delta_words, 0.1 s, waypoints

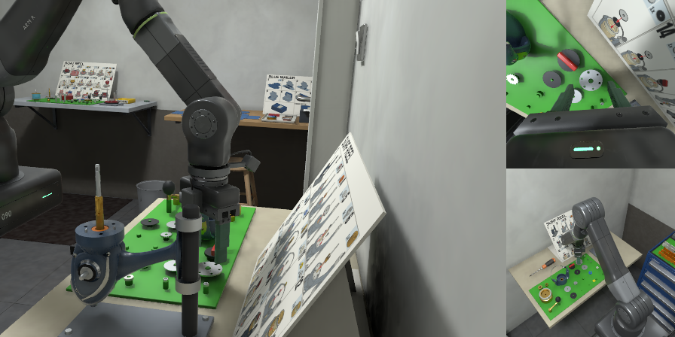R -65 324 686, 0 100 0, 67 0 -74, 64. Base. Camera 373, 1 25 97, 100 -5 0

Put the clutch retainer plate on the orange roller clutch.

R right 1 down 5 tipaway 0 B501500501
